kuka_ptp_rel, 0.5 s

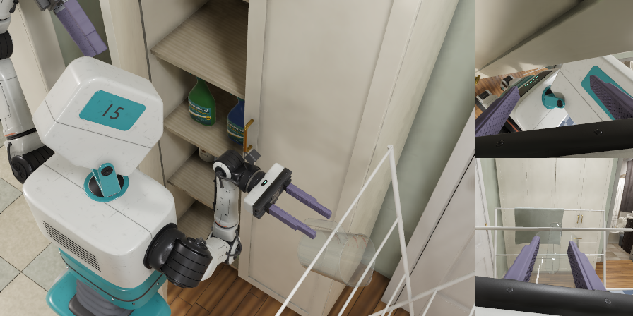R joints 35 -7 -11 138 -106 -94 -167, 278 -442 1268, -6 -100 -1, -99 7 -12, 51. L joints 158 36 -86 62 -13 110 -124, 215 120 1536, -8 -68 -72, -31 -67 67, 128. Torso joints 392. Camera -416 -673 2370, 53 34 -78, 57 -82 2

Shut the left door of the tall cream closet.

R: PTP_REL {A1 -2.64, A2 0.67, A3 -4.72, A4 -1.64, A5 -5.01, A6 -0.92, A7 5.72}
R: GRIP(57.5)
